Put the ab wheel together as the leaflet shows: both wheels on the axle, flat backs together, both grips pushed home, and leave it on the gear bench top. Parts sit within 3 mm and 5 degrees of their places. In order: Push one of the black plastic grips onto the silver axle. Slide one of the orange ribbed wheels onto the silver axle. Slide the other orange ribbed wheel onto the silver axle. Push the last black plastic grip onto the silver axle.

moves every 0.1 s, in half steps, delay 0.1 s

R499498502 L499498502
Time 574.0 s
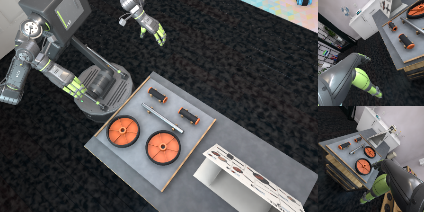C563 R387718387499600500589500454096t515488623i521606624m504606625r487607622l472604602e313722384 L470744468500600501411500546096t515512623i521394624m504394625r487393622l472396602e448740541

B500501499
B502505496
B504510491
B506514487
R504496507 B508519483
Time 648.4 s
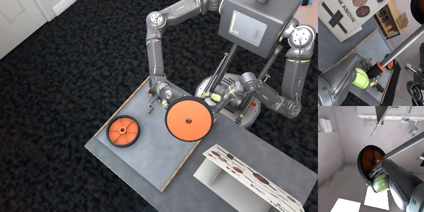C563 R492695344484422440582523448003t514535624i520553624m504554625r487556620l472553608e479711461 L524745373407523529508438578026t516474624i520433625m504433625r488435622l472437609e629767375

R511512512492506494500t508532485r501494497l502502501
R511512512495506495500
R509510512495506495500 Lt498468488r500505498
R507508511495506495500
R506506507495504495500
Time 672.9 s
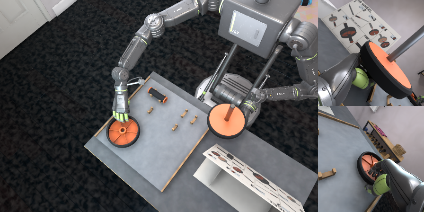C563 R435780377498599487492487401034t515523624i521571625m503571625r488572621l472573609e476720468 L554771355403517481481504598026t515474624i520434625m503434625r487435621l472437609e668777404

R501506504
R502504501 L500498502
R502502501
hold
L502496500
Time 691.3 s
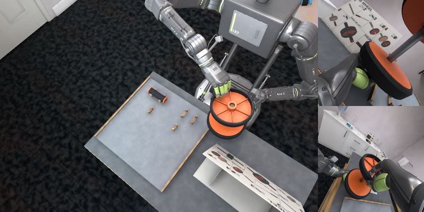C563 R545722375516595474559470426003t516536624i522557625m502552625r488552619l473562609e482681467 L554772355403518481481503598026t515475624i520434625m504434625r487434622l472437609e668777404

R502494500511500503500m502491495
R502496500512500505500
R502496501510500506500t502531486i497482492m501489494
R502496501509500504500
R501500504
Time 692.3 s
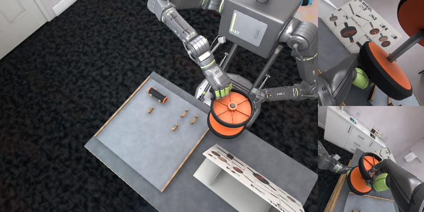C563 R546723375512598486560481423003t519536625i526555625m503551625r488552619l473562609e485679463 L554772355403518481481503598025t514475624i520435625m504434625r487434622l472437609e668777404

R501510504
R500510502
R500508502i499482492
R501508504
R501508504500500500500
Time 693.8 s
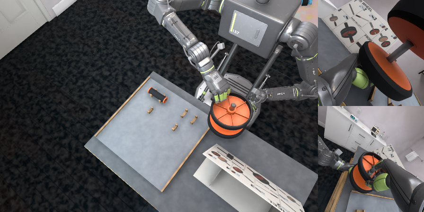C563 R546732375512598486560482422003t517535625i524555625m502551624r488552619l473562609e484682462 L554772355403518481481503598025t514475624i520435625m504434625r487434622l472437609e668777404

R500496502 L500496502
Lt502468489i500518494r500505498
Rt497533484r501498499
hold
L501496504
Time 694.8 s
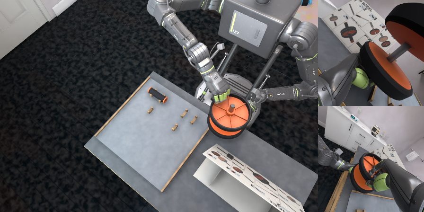C563 R546732375512598487560482422003t516536625i521556625m502552625r488553620l473562609e484682462 L554772355403518481481503598026t515475624i521435625m504434625r487435621l472437609e668777404

R499498504t496517493i499490496m503492496
R500500502502500501500t497516494i500491497m500494497r500499500
Rt497515495i500492497
R500502502t497514495m499495497
R500506502502500501500i500493497
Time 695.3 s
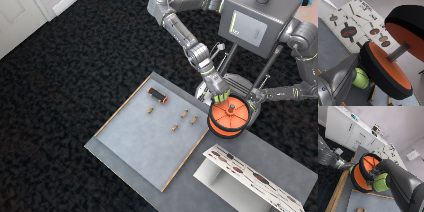C563 R545733374511599488561484422004t515535625i521556625m504552625r488554620l473562609e485682461 L554772355403518481481503598026t515475624i521435625m504434625r487435621l472437609e668777404

R500508502l500501500
R500508502t498513495r500499500
R500508502502500500500t498513496
R500508502502500501500
R500506502i500494498
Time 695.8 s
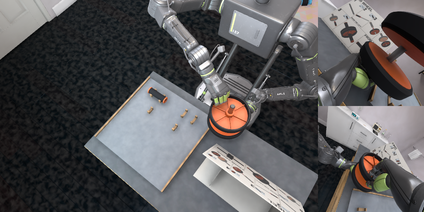C563 R545736374510599491561487422004t515535625i521556625m504552625r488553620l473563609e485683460 L554772355403518481481503598026t515475624i521435625m504434625r487435621l472437609e668777404

R500508502502500501500
R501510504
R501510504
R500510502500500500500
R499508502
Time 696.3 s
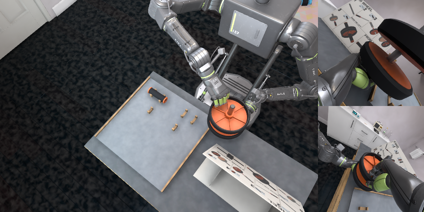C563 R546739374509599492561488421004t515535625i521557625m504552625r488553620l473563609e485684459 L554772355403518481481503598026t515475624i521435625m504434625r487435621l472437609e668777404

R499508502
R501508504
R501510504
R501510504
R501510504
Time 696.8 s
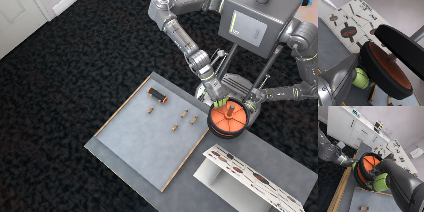C563 R545742374509599492561488421004t515535625i521557625m504552625r488553620l473563609e485685458 L554772355403518481481503598026t515475624i521435625m504434625r487435621l472437609e668777404

R501508504
R500508502e501500498
R500508502e503496497
R500506502e501502498
R499508504e499510496
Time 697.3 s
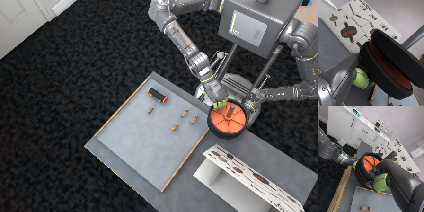C563 R546745374509599492561488421004t515535625i521557625m504552625r488553620l473563609e485686458 L554772355403518481481503598026t515475624i521435625m504434625r487435621l472437609e668777404

R499510504e498508499
R499508504500500500500
R501504504
R501504504
R500504502
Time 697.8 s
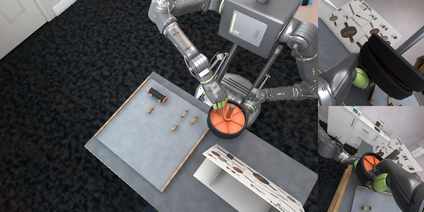C563 R546748374509599493561489421004t515535625i521557625m504552625r488553620l473563609e485687457 L554772355403518481481503598026t515475624i521435625m504434625r487435621l472437609e668777404

R499504502
R500502502
hold
R501500504
hold
hold
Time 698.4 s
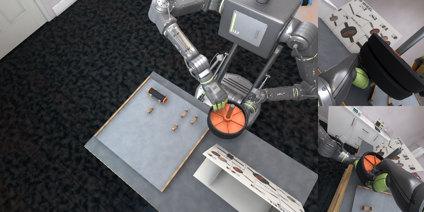C563 R545749374509599493561489421005t515534625i521557625m504552625r488553620l473563609e485687457 L554772355403518481481503598026t515475624i521435625m504434625r487435621l472437609e668777404

Rt499512496i500495498m501496498r500499499
Rt499505498i500498499m500498499r500499500
Rt500499500i500501500m500501500r500501500
Rt500497500i500503500m500503500r500503500l500503500
Rt500496500i500505500m500505500r500505500l500505500
Rt500492499i500510500m500512500r500509501l500509500 Lt504466488r501503499
Rt500494500i500507501r500510501l500504500
Rt500497500m500508501l500500501
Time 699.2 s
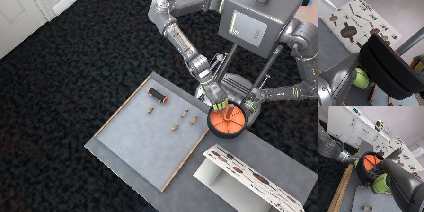C563 R545749374509599493561489421022t515527624i521565625m504563624r488562621l473571609e485687457 L554772355403518481481503598025t515475624i521435625m504434625r487435621l472437609e668777404

R500496502r499504501l500498500
R500492502t500501500
R501486504
R499474504
R499464502
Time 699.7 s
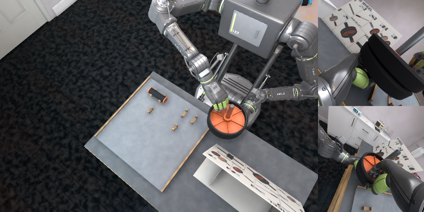C563 R545745374509599493561489421024t515527625i521566626m504566625r487566622l473568609e485687458 L554772355403518481481503598025t515475624i521435625m504434625r487435621l472437609e668777404

R497458503
R497460505
R490470509500508500500e503472514
R481484513500518502500t500495500i500505500m500505500r500506500l500505500e503462522
R466492521499524502500t500483500i500517500m500515500r500514500l500517500
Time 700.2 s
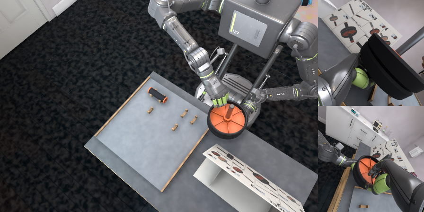C563 R543738375508599492556489418025t515527625i521567626m504567625r487567622l473569609e485680461 L554772355403518481481503598025t515475624i521435625m504434625r487435621l472437609e668777404

R453496526499526502500m500515500
R444496531500528502500m500512500r500512500
R442496533500528502500e494468549
R444498531499528502500e498468548
R445498528499528502500e501472543 L501498504
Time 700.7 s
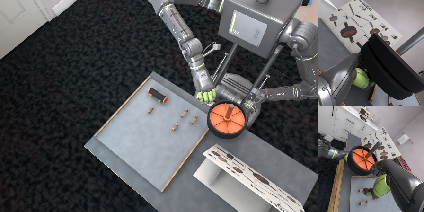C563 R529738383504599490533489406057t515511625i521583626m504583625r487583622l473585609e483672474 L554772355403518481481503598025t515475625i521435625m504434625r487435621l472437609e668777404

R449502527500528502500e501476537
R451504525500530502500
R450508523499530502500e495494530
R450510523499530502500e487512530 L500496502
R451514525501530504500e482522527
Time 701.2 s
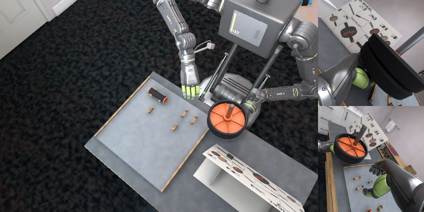C563 R515740389500599489507489401058t515510625i521583626m504583625r487583622l473585609e482670483 L554772355403518481481503598025t515475625i521435625m504434625r487435621l472437609e668777404

R453516526501528504500e478530526
R453516524499528502500e479528524
R453520524499530502500
R452522522500530502500 L500498502
R454524524500530502500
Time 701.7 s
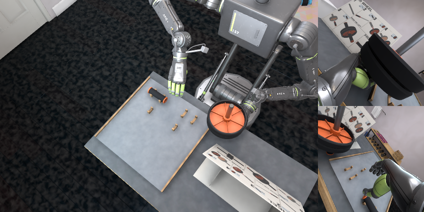C563 R502745395495599489480488403058t515510625i521583626m504583625r487583622l473585609e477676490 L554772355403518481481503598025t515475625i521435625m504434625r487435621l472437609e668777404

R454524524499530504500
R456524523499530504500
R460526520500530502500e487534505
R461526518500528502500
R465528517500524502500
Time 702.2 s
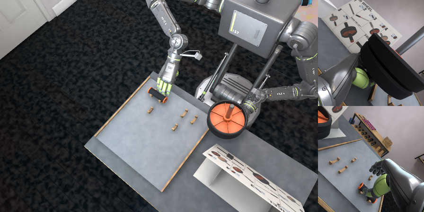C563 R490753400490599491454488412058t515510625i521583626m504583625r487583622l473585609e474683492 L554772355403518481481503598025t516475625i521435625m504434625r488435621l472437609e668777404

R467528517499520502500
R467534517499516502500
R469538516500512502500e489534507 L502498500
R472540513500510502500e489542505
R478538510500510500500
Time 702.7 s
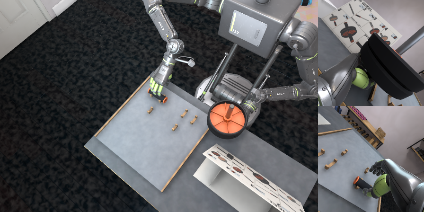C563 R481763404487599493442487419058t515510625i521583626m504583625r487583622l473585609e472691494 L554772355403518481481503598025t516475625i521435625m504434625r488435621l472437609e668777404

R482530509500508500500
R487522507500506502500 L502498501
R493516506499504502500
R497508503
R499502502
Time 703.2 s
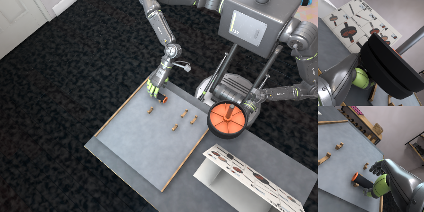C563 R477769405486599493438486423058t515510625i521583626m504583625r487583622l473585609e471696494 L554772355403518481481503598025t516475625i521435625m504434625r488435621l472437609e668777404

R500498502500500500500
R502498501 Lt502466487r500502500
hold
hold
Lr500504499
hold
R502498500
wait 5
R500500502
R500504502
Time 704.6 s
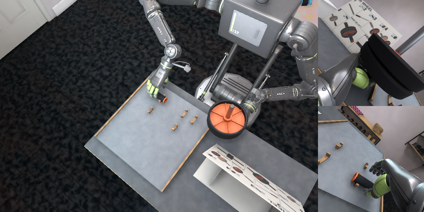C563 R477769405486599493438486423058t515510625i521583626m504583625r487583622l473585609e471696494 L554772355403518481481503598025t516475625i521435625m504434625r487435622l472437609e668777404

R500508502
R500508502
R500510500
R500510500
R500510500
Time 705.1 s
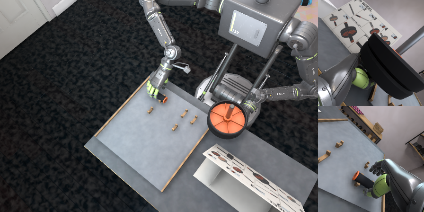C563 R477772405487599493438486422058t515510625i521583626m504583625r487583622l473585609e471698493 L554772355403518481481503598025t516475625i521435625m504434625r487435622l472437609e668777404

R500510500
R500510500
R500510500
R500510502
R502508501
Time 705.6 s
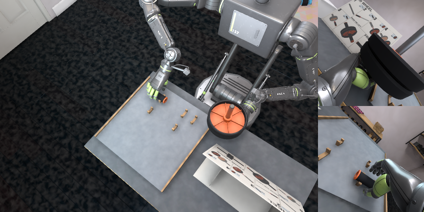C563 R477776405487599493438486423058t515510625i521583626m504583625r487583622l473585609e470700492 L554772355403518481481503598025t516475625i521435625m504434625r487435622l472437609e668777404

R500508500500502500500
R500508500
R500508500
R500508500
R500510500
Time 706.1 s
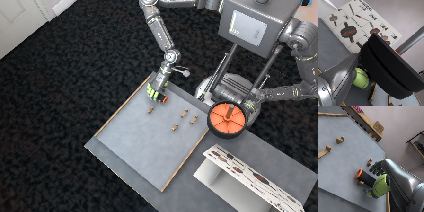C563 R476778405487599493438486423058t515510625i521583626m504583625r487583622l473585609e470701491 L554772355403518481481503598025t516475625i521435625m504434625r487435622l472437609e668777404

R500510502
R500508502
R500504500e500496498
R502502500
hold
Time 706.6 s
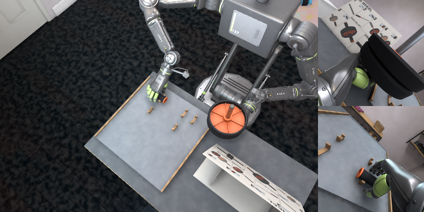C563 R476780404487599493438486423058t515510625i521583626m504583625r487583622l473585609e470702490 L554772355403518481481503598025t516475625i521435625m504434625r487435622l472437609e668777404

hold
hold
Lt501466487r501504499
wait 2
Rt500506500i500496500m500495500r500495500l500494500
hold
Rt500506500i500496500m500495500r500495500l499494500
Rt500505500i500495500m500495500r500495500l499494500
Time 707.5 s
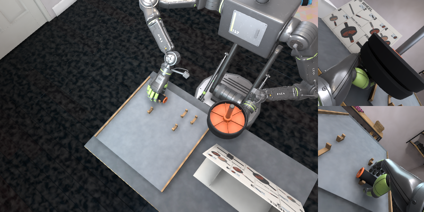C563 R476781404487599493438486423049t515515625i521580626m504579625r487579622l473580609e470702490 L554772355403518481481503598025t515475624i521435625m504434625r488435622l472437609e668777404

Ri500495500m500495500r500494500l500494500
Rt500504500i500494500m500495500r500494500l500494500
Rt500504500i500494500m500495500r500494500l500494500
Rt500505500i500494500m500495500r500494500l500494500
Rt500505500i500493500m500495500r500494500l500495500
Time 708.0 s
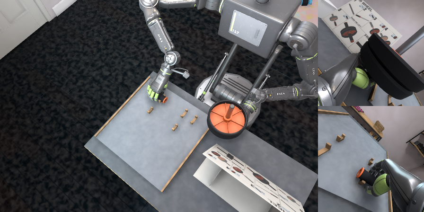C563 R476781404487599493438486423036t515521625i521572626m504571625r487571622l472571609e470702490 L554772355403518481481503598025t515475624i521435625m504434625r488435622l472437609e668777404

Rt500505500i500493500m500494500r500494499l500495500
Rt500505500i500493500m500494500r500499499l500495500
Rt500510497i500494498m500497498r500497499
Rt502524493i500488496m501495498r501496499
Rt504535486i499482493m501492496r501495499
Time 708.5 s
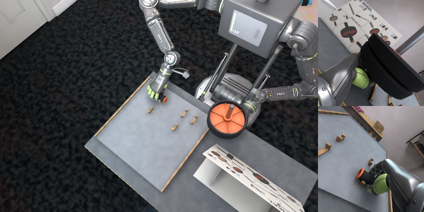C563 R476781404486599493438486423027t515525625i521566626m504567626r487568622l473564609e470702490 L554772355403518481481503598025t515475625i521435625m504434625r488435622l472437609e668777404

Rt504534486m501491496
Rt503534486i499480493m500489496r500494498l500499500
Rt503533487
hold
hold
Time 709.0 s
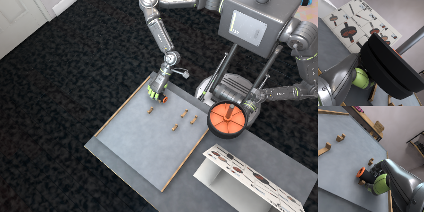C563 R476781404486599493438486423025t516527624i521566626m504567625r487568621l473563609e470702490 L554772355403518481481503598025t515475624i521435625m504434625r488435622l472437609e668777404

R502494501
R502488500
R502480500
R502474501500500500500
R502466501
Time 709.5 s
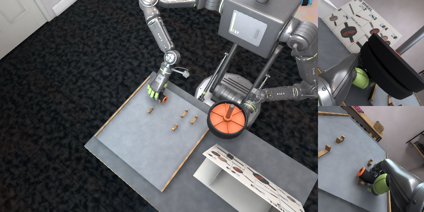C563 R476778404487599493438486423024t517527624i521566626m504566625r487566621l473563609e470700491 L554772355403518481481503598025t515475624i521435625m504434625r488435622l472437609e668777404

R502458500499498504500
R507452496499492511500e503474505
R513448495498488517500e504476501
R516450492497484519500t500534487r501497499e504476501
R520450489497484521500
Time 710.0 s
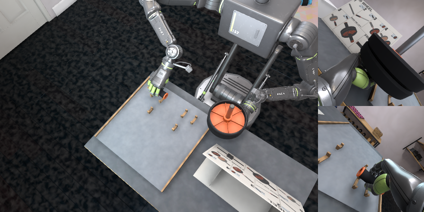C563 R478766403477597490446479418024t517527624i521566626m504566625r487566621l473563609e471695493 L554772355403518481481503598025t515475624i521435625m504434625r488435622l472437609e668777404

R522452488497484521500
R524454488495484522500
R522454490495484522500
R522454490496482524500
R524456490496482524500e506476492
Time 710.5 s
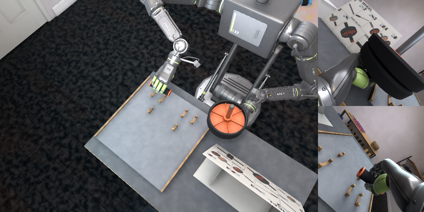C563 R483753399460590482465466413024t517527624i521566626m504566625r488567621l473563609e472690491 L554772355403518481481503598025t515475624i521435625m504434625r488435622l472437609e668777404

R526458489496482524500
R528460487497482521500
R531462486497482521500
R531460486496484524500
R532460488496484524500t500534486
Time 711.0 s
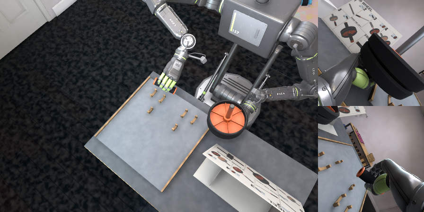C563 R489743395445579471488458410024t517527624i521566626m504566625r488567621l473563609e474685487 L554772355403518481481503598025t515475624i521435625m504434625r488435622l472437609e668777404

R533462485496482524500e512478483
R535464485496482524500e512476483
R533462485495482522500e513480484
R533462483495482522500e511480485
R535462483496482524500
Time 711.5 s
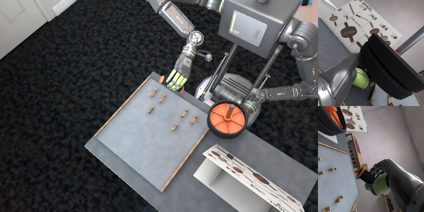C563 R498732390436564458512455412024t516527624i521566626m504566625r488567621l473563609e477679483 L554772355403518481481503598025t515475624i521435625m504434625r488435622l472437609e668777404

R535464483496482524500
R535466485495482522500
R535468485495482522500
R535468485496482524500e516478483
R533470483496484524500t499534486r500497500e517476485
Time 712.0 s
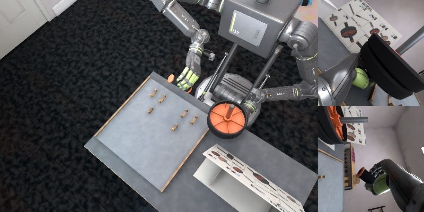C563 R506723385432548445536457417024t516527624i521566626m504566625r488567621l473563609e481674479 L554772355403518481481503598025t515475624i521435625m504434625r488435622l472437609e668777404

R535470483497484521500e517480485
R535470483497484519500e515482486
R534468481495484520500r501495499e517480485
R536468481495484522500
R539468482497484521500
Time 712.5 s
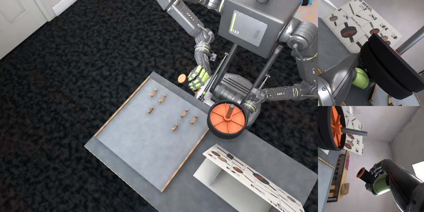C563 R516715379433532434556463425024t515527624i521566626m504567625r488568622l473563609e485669475 L554772355403518481481503598025t515475624i521435625m504434625r488435622l472437609e668777404

R539466482497484519500
R538470480497484519500
R538472480495484520500
R540472480495484520500e525478483
R542472479497484521500e527476483
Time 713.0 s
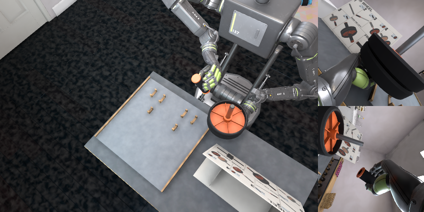C563 R526707373438518423572473436024t515527624i521566626m504567625r488568622l473563609e491664471 L554772355403518481481503598025t515475624i521435625m504434625r488435622l472437609e668777404

R540474480497484521500e523482486
R538476480497484519500
R536480481497484519500
R536484481495484520500
R536488479495484520500t502533486
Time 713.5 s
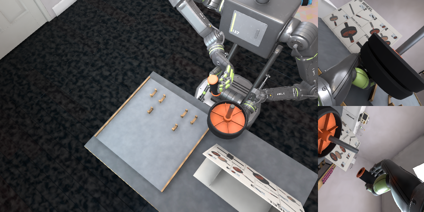C563 R537701366448504415584486448024t515527624i521566626m504567625r488568622l473563609e496660467 L554772355403518481481503598025t515475624i521435625m504434625r488435622l472437609e668777404

R536494479497484519500e519494479
R536498479498488517500
R536502479497492511500
R536508479498494507500e510516465
R532512481500494506500e501528465
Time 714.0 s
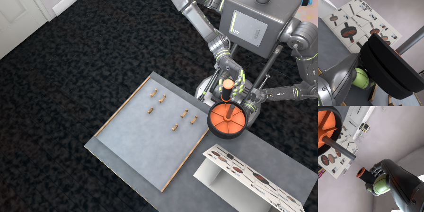C563 R547701359457496410590497457024t515527624i521566626m504567625r488568622l473563609e500661459 L554772355403518481481503598025t515475625i521435625m504434625r488435622l472437609e668777404

R525514485499496504500e497528472
R518512489499498502500e498526476
R513508493499498502500e496522483
R507502496e493518489
R504500501e495510495
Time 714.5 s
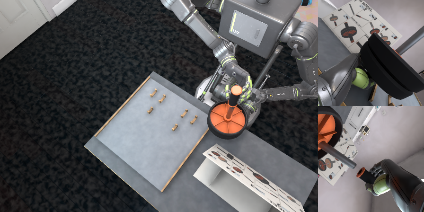C563 R552704356459494409591499459024t515527624i521566626m504567625r488568622l473563609e500667453 L554772355403518481481503598025t515475625i521435625m504434625r488435622l472437609e668777404

R501500504
hold
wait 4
R497496505
hold
hold
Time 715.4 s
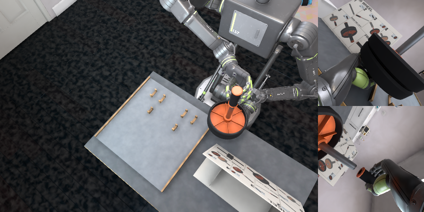C563 R552704356459494409591499459024t515527624i521566626m504567625r488568622l473563609e499668453 L554772355403518481481503598025t515475625i521435625m504434625r488435622l472437609e668777404

hold
R500500502
R503502503500500502500
R503504503
R503506503499500504500
R503510503497500505500
